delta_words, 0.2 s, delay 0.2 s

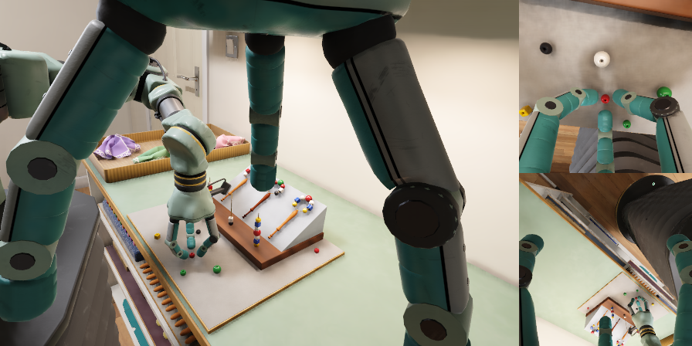R -3 88 116, 0 100 0, -79 0 62, 142, tips 0 -82 147, 71 41 147, -71 41 147. L -114 417 523, 0 100 0, 97 0 -22, 20, tips 0 18 147, 16 -9 147, -16 -9 146. Base. Camera 448, 3 41 91, 100 -7 0

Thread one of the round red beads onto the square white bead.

R right 0 L down 8 away 1 close 1i500500500m500501500 B500500500
